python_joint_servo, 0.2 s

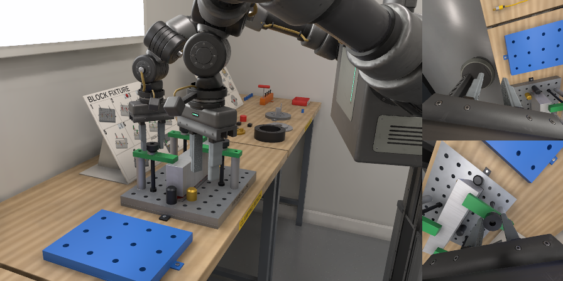R joints 110 -5 -132 70 -54 33 -137, 609 -50 168, 0 0 -100, 82 58 1, 37. L joints 123 39 -114 132 -72 17 49, 410 260 242, 0 0 -100, 76 -65 0, 39. Torso joints 803. Base. Camera 302 903 514, 14 -94 -32, -99 -16 3
right.servo_j([1.923, -0.084, -2.299, 1.220, -0.944, 0.572, -2.396])
right.gripper.move(0.037)
left.servo_j([2.145, 0.689, -1.993, 2.311, -1.252, 0.291, 0.864])
left.gripper.move(0.039)
torso.move(0.803)
base.move(0.000, 0.000, 0.000)

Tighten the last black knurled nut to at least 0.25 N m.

right.servo_j([1.887, -0.069, -2.217, 1.188, -1.045, 0.528, -2.068])
right.gripper.move(0.025)
